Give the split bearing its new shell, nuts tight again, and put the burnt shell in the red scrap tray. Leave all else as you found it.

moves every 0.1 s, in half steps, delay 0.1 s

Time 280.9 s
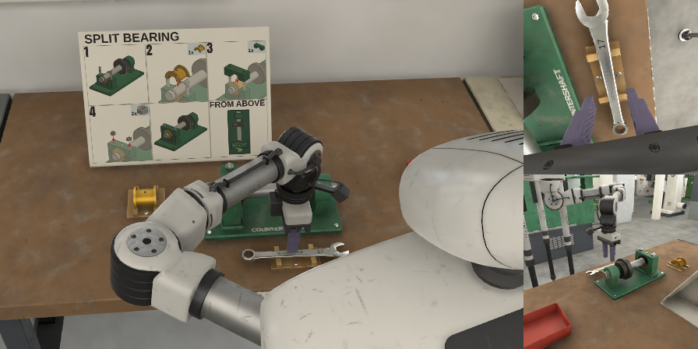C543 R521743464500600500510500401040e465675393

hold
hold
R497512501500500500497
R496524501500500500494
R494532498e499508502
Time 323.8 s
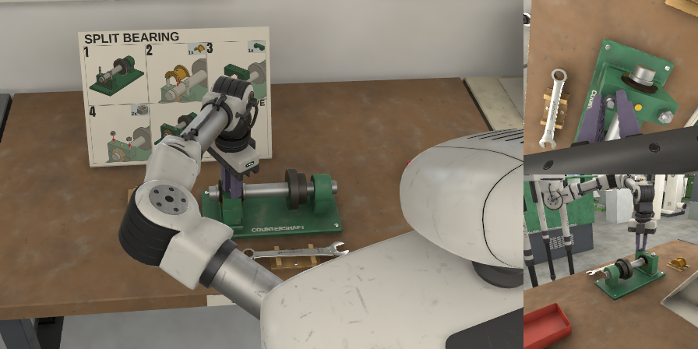C543 R491731484500600500432500573016e470659397

R498498499500470500500
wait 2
R498498499500500500515
R498498499500500500511
hold
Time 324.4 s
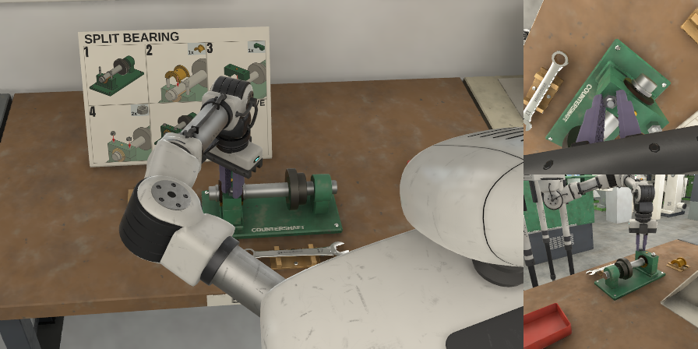C543 R491731484500600500417500556016e471657397

hold
hold
hold
R500500500500546500500
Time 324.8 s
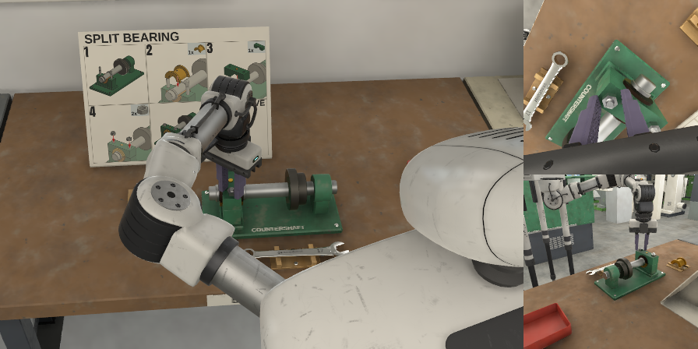C543 R491730484500600500417500556027e471657397

R500500500500590500500e496516501
R500500500500614500500
R502500501500616500500e494520500
R502500501500616500500
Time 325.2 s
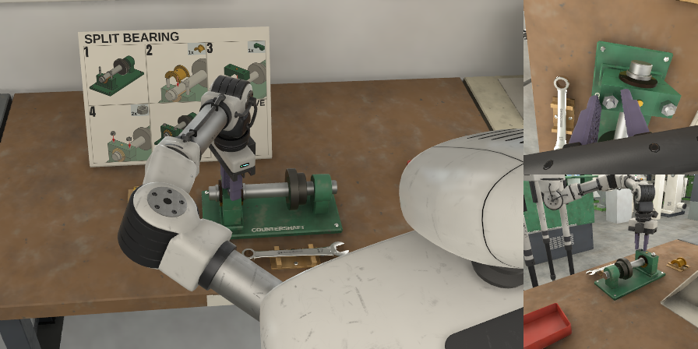C543 R491730484500600500472500596027e469661397

R500500500500616500500e494518498
R498502499500616500500
R500500500500616500500e496516499
R500500500500616500500
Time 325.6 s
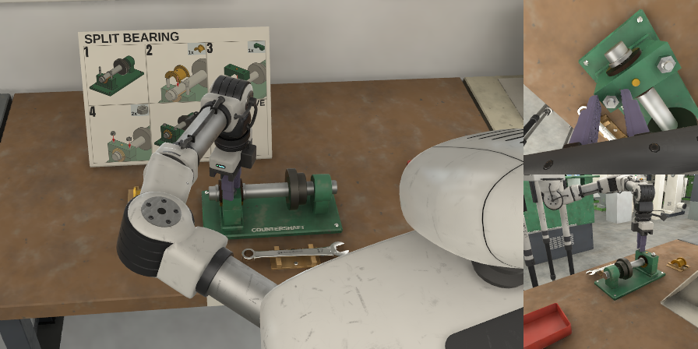C543 R491730484500600500550500587027e468665397

R502500501500616500500e496514499
R500500500500616500500
R500500500500616500500e497512501
R500500500500616500500
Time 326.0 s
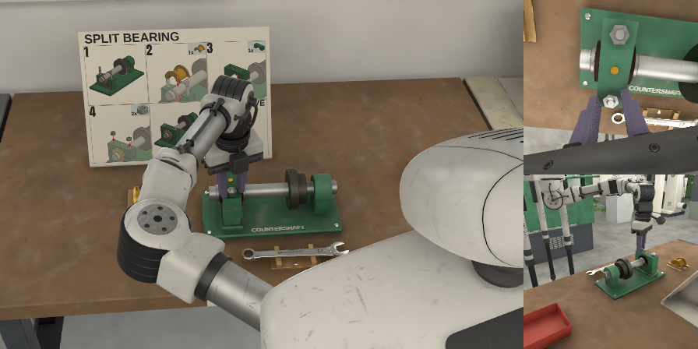C543 R491730484500600500597500524027e467668397

R500500500500616500500e498512499
R500502500500616500500
R500502500500616500500e498510499
R500500500500616500500
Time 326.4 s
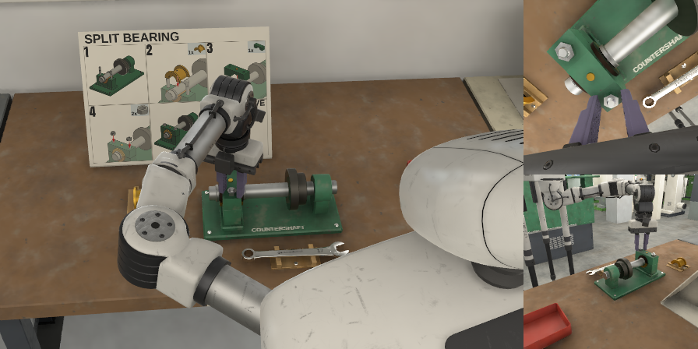C543 R491730484500600500585500447027e467671397

R500500500500616500500e498508499
R500500500500616500500
R500500500502616501500e498508499
R500500500500616500500
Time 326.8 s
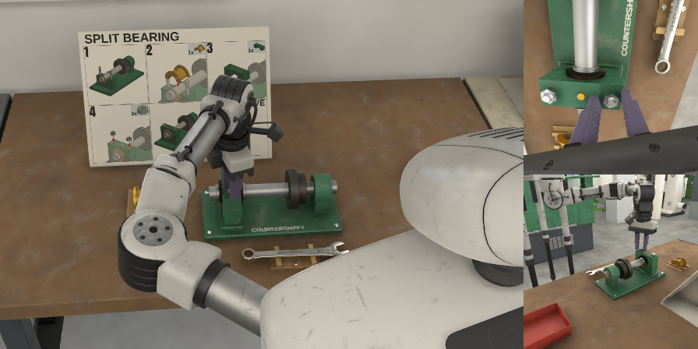C543 R491730484500600500530500405027e467673397

R500500500500616500500e498508499
R500500500500616500500
R500500500500616500500e499506497
R500500500500616500500
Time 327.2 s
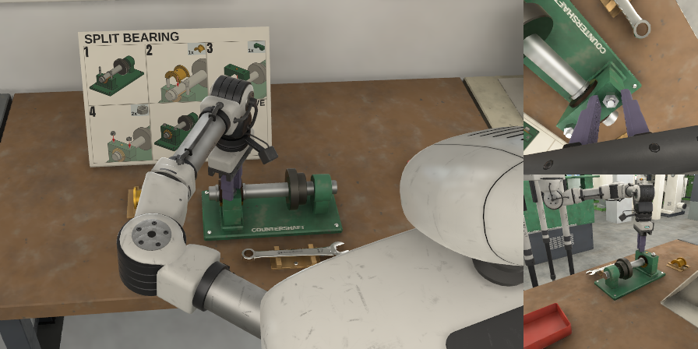C543 R491730484500600500443500418027e466676397

R500498500500610500500e500504500
R500498500500572500500
R500500500500530500500
hold
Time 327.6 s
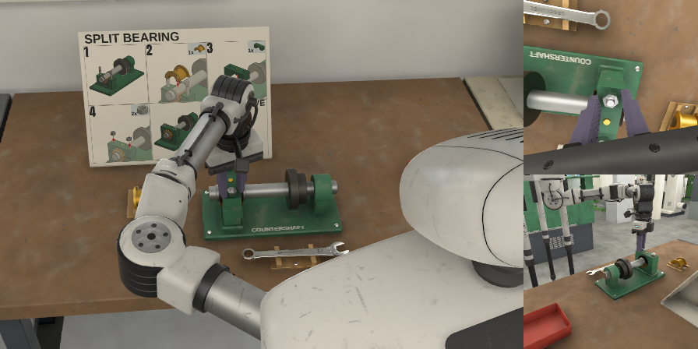C543 R491730484500600500410500456027e466676397

hold
hold
R500500500500500500473
hold
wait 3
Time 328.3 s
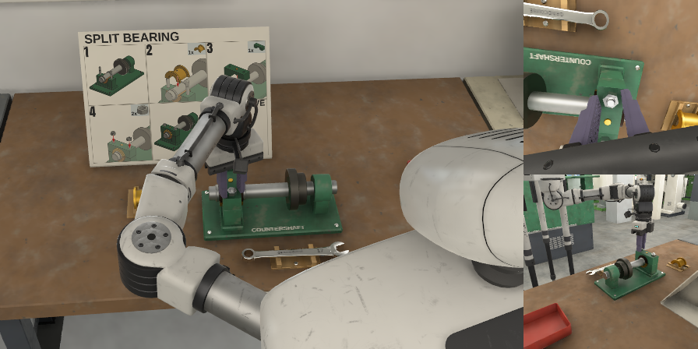C543 R491730484500600500410500457017e466676397

hold
hold
hold
R500500500500476500500
R500500500500436500500e501494498
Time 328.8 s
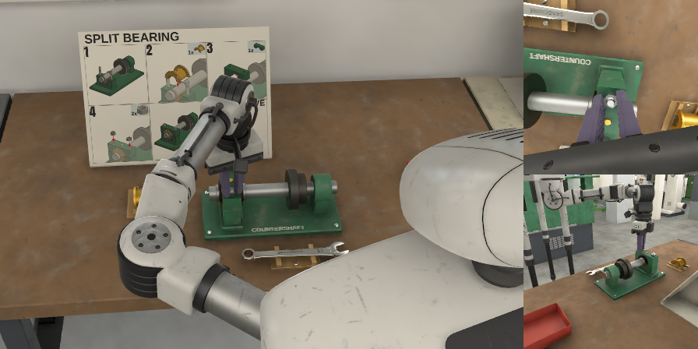C543 R491730484500600500410500456016e466676397

R500500500500404500500
R500500500500392500500e501490498
R500500500500390500500
R500502500500390500500e500488500
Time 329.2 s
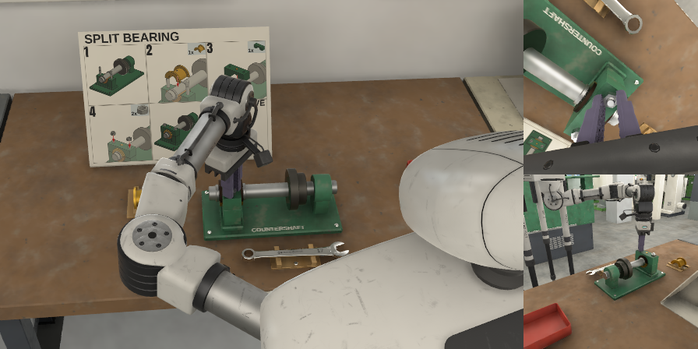C543 R491730484500600500455500411016e466675397

R500502500500390500500
R500502500500390500500e501488498
R500502500500390500500
R500502500500390500500e503488499
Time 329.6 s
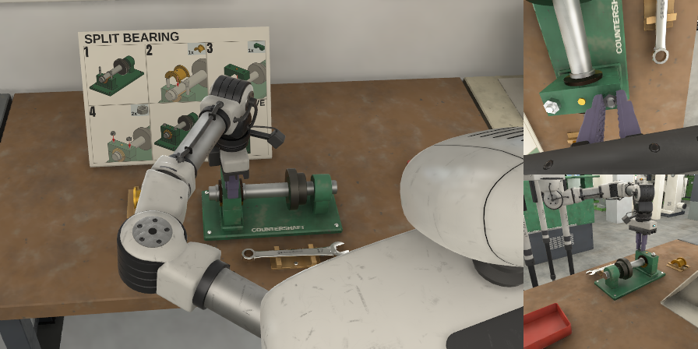C543 R491730484500600500529500404016e467673397

R500502500500390500500
R500502500500390500500e502488501
R499502502500390500500
R499502502500388500500e502486501
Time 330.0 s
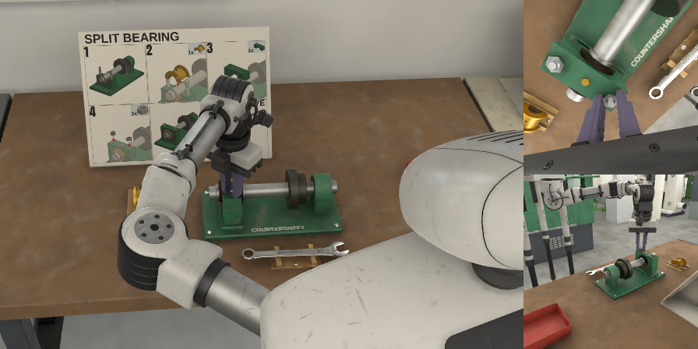C543 R491730484500600500591500459016e467671396

R499502502500388500500
R500502500500390500500e503484499
R500502500500390500500
R500502500500390500500e504482499
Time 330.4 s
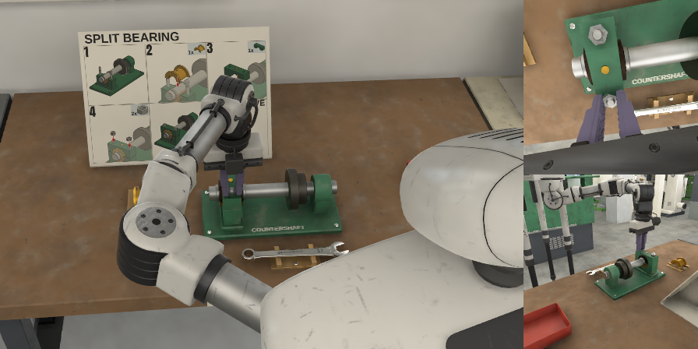C543 R491730484500600500594500534016e467668396

R500502500500390500500
R500502500500390500500e504482499
R498502499500390500500
R498502499500390500500e504482499
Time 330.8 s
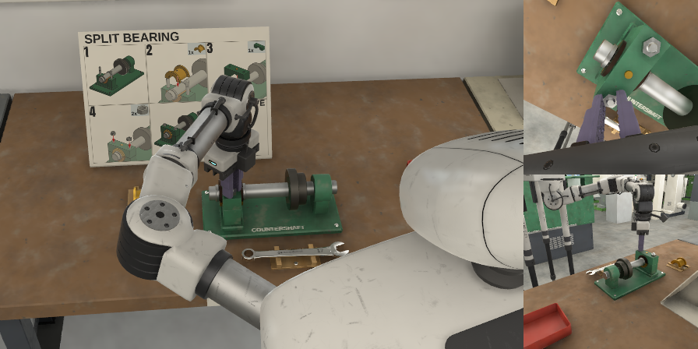C543 R491730484500600500544500590016e468665396

R498502499500390500500
R498502499500388500500e506478500
R498502499500388500500
R498502499500390500500e508478501
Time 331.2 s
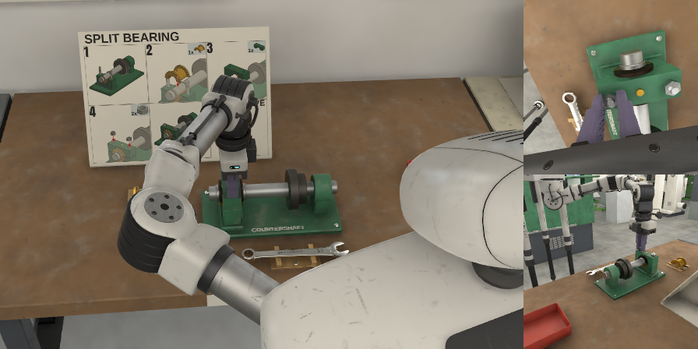C543 R491730484500600500479500598016e469662397

R498502499500414500515
R498502499500454500510
R498502499500486500500
R500500500500498500500
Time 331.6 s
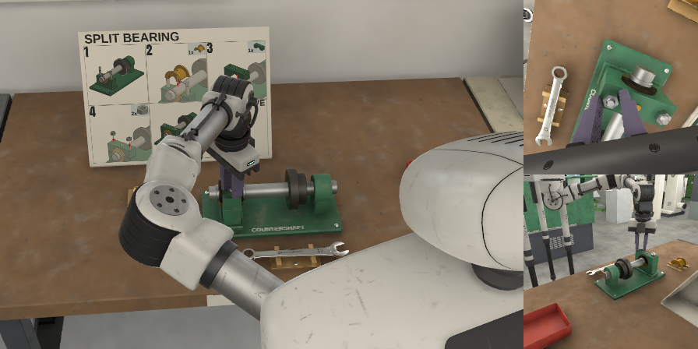C543 R491730484500600500435500576030e470659397

R502498501500524500500
R502498501500568500500e496510501
R500500500500602500500
R500500500500614500500e494518500
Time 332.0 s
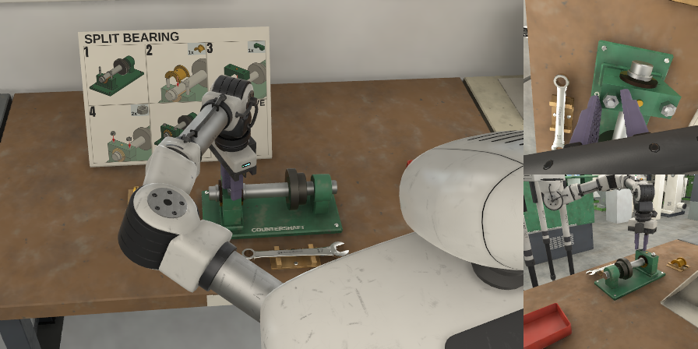C543 R491730484500600500469500595026e469661396

R500502500500616500500
R500500500500616500500e496518501
R500500500500616500500
R498500499500616500500e496514501
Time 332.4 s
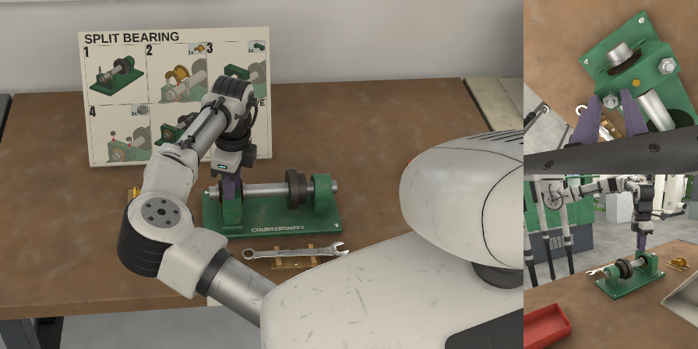C543 R491730484500600500546500589026e468665396

R500500500500616500500
R500500500500616500500e497514501
R500502500500616500500
R499500502500616500500e497512501
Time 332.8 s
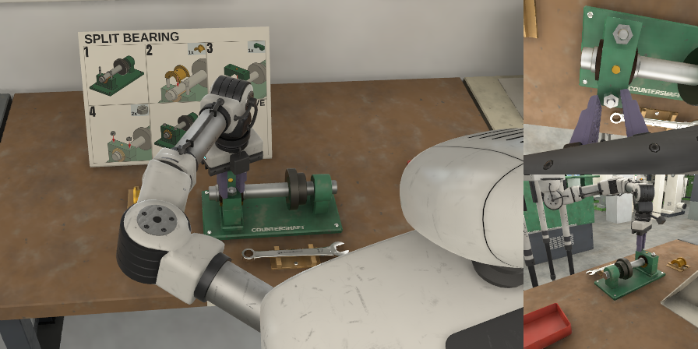C543 R491730484500600500593500537026e467668396

R500500500500616500500
R500500500500616500500e499510502
R502502501500616500500
R500500500500616500500e499510502
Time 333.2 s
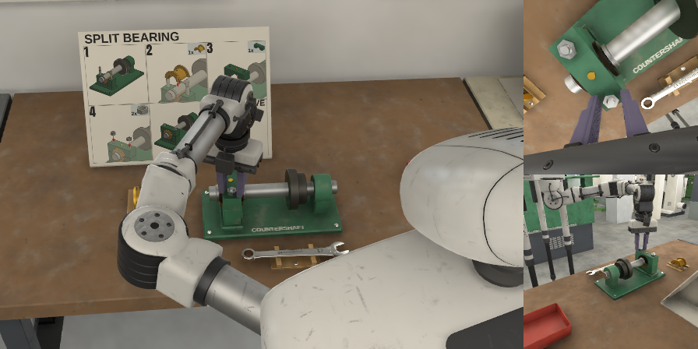C543 R491730484500600500587500450026e467671397

R500500500500616500500
R500500500502616501500e498508499
R502500501502616501500
R500498500500616500500e498506499
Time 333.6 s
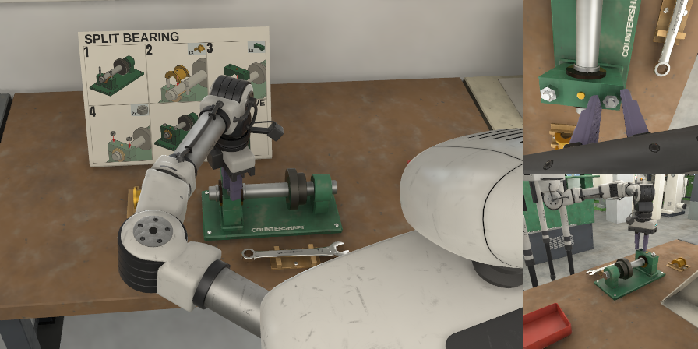C543 R491730484500600500524500403026e467674397

R500500500500616500500
R498500499500616500500e500506500
R500502500500618500500
R500500500500616500500e500506500
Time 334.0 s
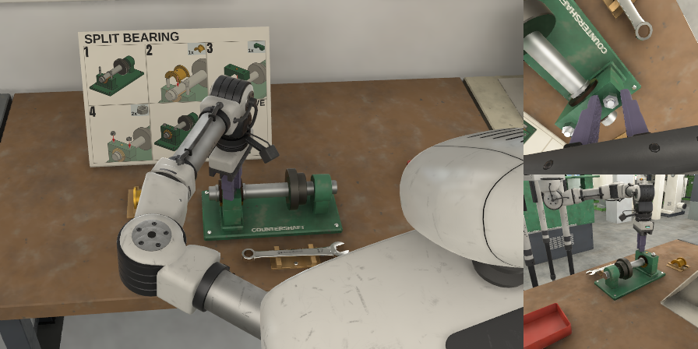C543 R491730484500600500447500415026e466676397

R502498501500616500500
R500500500500616500500e498504499
R500502500500592500500
R498502499500550500500
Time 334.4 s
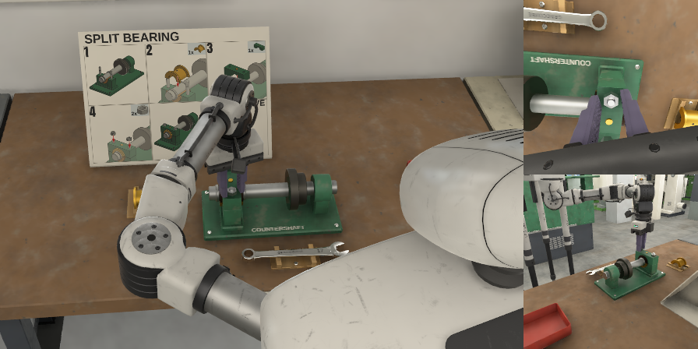C543 R491730484500600500403500475026e466677397

hold
hold
hold
R500498500500500500474
hold
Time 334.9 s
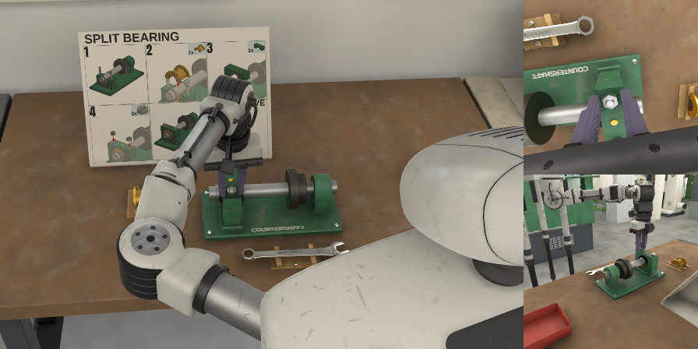C543 R491730484500600500402500482026e466677397

hold
hold
hold
hold
R500500500500474500500
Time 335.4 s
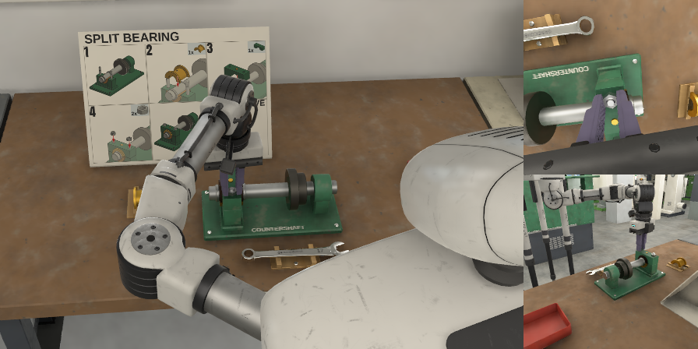C543 R491730484500600500402500482016e466677397

R500500500500432500500e501492498
R500500500500398500500
R500500500500386500500e501490498
R500500500500384500500
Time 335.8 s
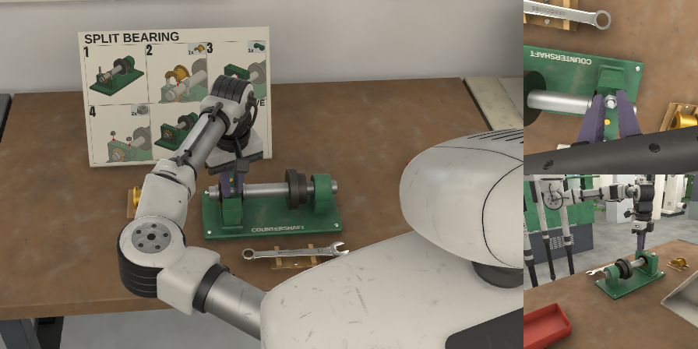C543 R491730484500600500422500438016e466676397

R498500499500384500500e501488498
R500500500500384500500
R500500500499384502500e502488501
R500500500500384500500
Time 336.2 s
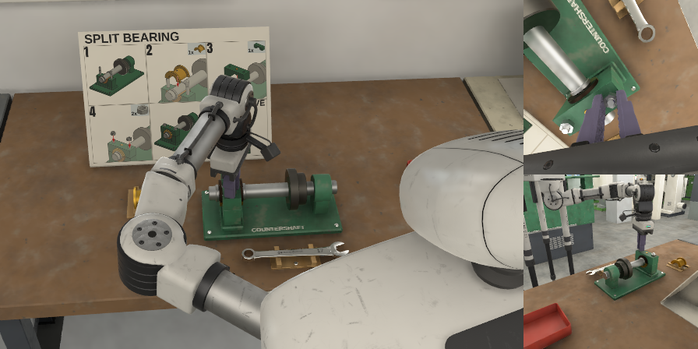C543 R491730484500600500491500400016e467674397

R500500500500384500500e502486501
R500500500500384500500
R500500500500384500500e502484501
R500500500500384500500
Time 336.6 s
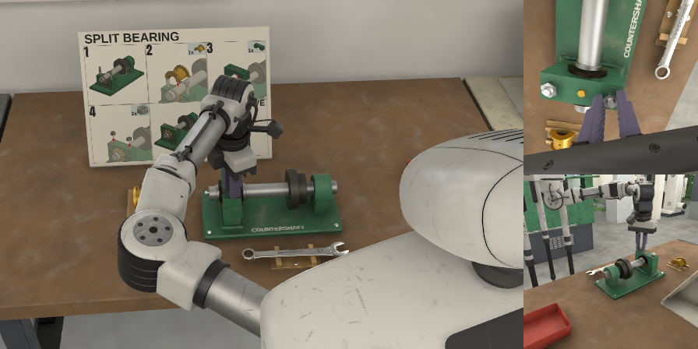C543 R491730484500600500557500418016e467673397

R500502500500384500500e503484499
R500502500500384500500
R500502500500384500500e503484499
R500500500500384500500
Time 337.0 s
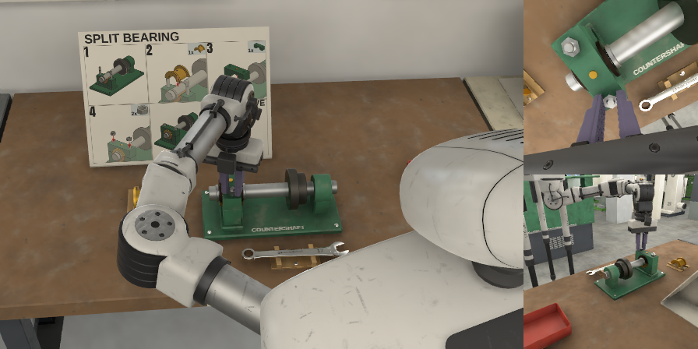C543 R491730484500600500599500485016e467670396

R498500499500384500500e504484501
R498500499500384500500
R500500500500384500500e504482499
R500500500500384500500
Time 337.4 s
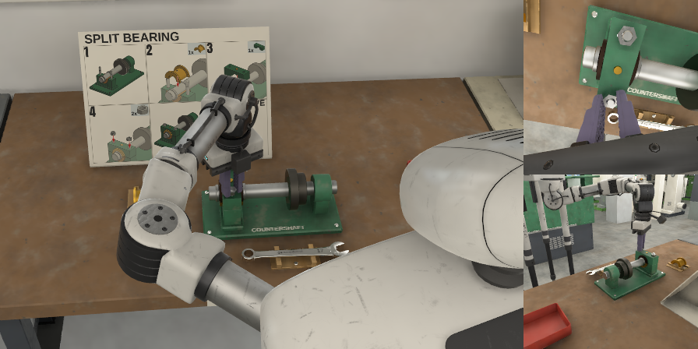C543 R491730484500600500573500568016e468666396

R500500500500384500500e504478499
R500500500500384500500
R500500500500382500500e506476500
R500500500500382500500
